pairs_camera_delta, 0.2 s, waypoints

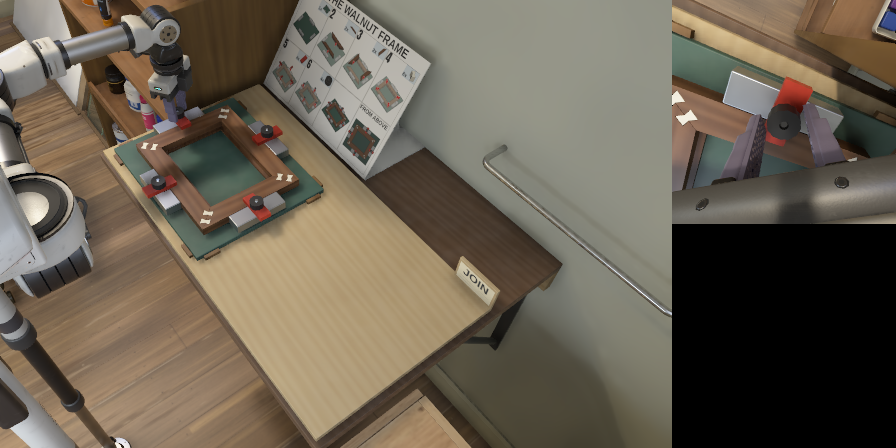R -369 -263 1402, -5 62 78, 27 -74 61, 37. Base. Camera 1028, 5 -62 -78

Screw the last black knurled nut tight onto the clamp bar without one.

position x=+0 y=+0 z=+0 rotation rx=+2.3 ry=-30.8 rz=-38.6 | base forward=+0 left=+0 turn_left=+0.0
